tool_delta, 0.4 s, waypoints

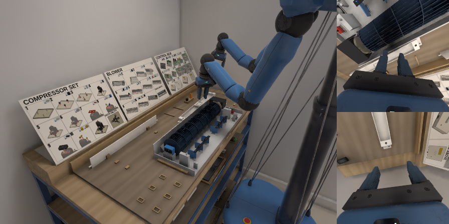R 355 442 1562, -10 99 14, -84 -15 53, 75. L 192 498 1151, -6 99 11, -96 -3 -26, 30. Base. Camera 666, -1 46 89, 100 2 0

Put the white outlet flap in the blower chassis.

R500500500500500500500 L468635499506512551503 B500500500
